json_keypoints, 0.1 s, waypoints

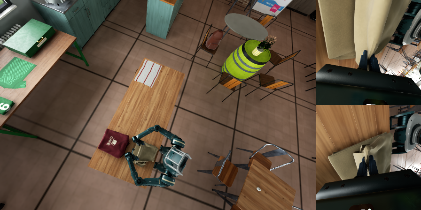R 440 -64 885, -58 2 -82, -82 0 58, 7. L 440 128 885, -58 2 -81, -81 0 58, 8. Base. Camera 473 74 2724, -1 -37 -93, -93 -34 15
{"right": {"points": [509.2, -66.7, 983.3, 451.1, -64.2, 877.5, 428.8, -64.3, 893.3]}, "left": {"points": [509.3, 125.4, 982.4, 428.4, 127.9, 892.7, 450.9, 127.9, 876.7]}, "base": [0.0, 0.0, 0.000]}

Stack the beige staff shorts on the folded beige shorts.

{"right": {"points": [535.6, -66.1, 958.7, 476.2, -63.6, 853.7, 456.3, -63.7, 867.8]}, "left": {"points": [536.3, 125.9, 957.4, 456.2, 128.5, 867.2, 475.7, 128.5, 853.2]}, "base": [0.2, 0.2, 0.000]}
